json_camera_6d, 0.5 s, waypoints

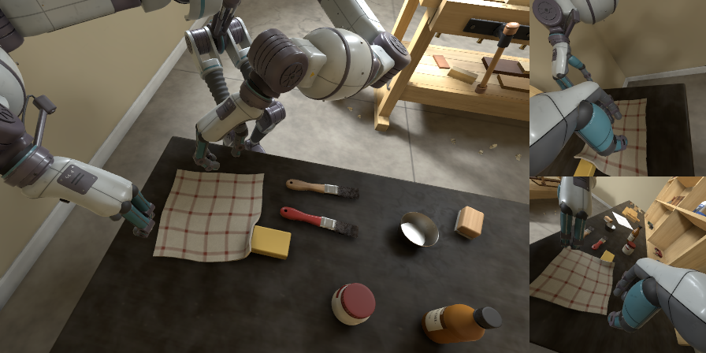R -263 80 515, -4 56 82, 96 25 -12, 37, tips 21 29 153, 30 87 155, 6 87 154. L -96 -52 633, -3 57 82, 89 -36 28, 37, tips 22 -29 153, 30 -86 155, 6 -87 154. Camera 621, 3 -57 -82
{"right": {"position": [-0.263, 0.080, 0.515], "rotation": [0.270, -0.789, 0.552, 0.962, 0.245, -0.120], "gripper": 0.037, "thumb": [0.021, 0.029, 0.153], "index": [0.030, 0.087, 0.155], "middle": [0.006, 0.087, 0.154]}, "left": {"position": [-0.096, -0.052, 0.633], "rotation": [-0.453, -0.742, 0.495, 0.891, -0.358, 0.280], "gripper": 0.037, "thumb": [0.022, -0.029, 0.153], "index": [0.030, -0.086, 0.155], "middle": [0.006, -0.087, 0.154]}}

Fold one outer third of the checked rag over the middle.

{"right": {"position": [-0.238, 0.142, 0.572], "rotation": [0.043, -0.823, 0.566, 0.998, 0.056, 0.006], "gripper": 0.037, "thumb": [0.021, 0.029, 0.153], "index": [0.030, 0.087, 0.155], "middle": [0.006, 0.086, 0.155]}, "left": {"position": [-0.227, -0.037, 0.702], "rotation": [0.051, -0.821, 0.569, 0.998, 0.061, -0.002], "gripper": 0.038, "thumb": [0.022, -0.029, 0.153], "index": [0.030, -0.087, 0.155], "middle": [0.006, -0.087, 0.154]}}
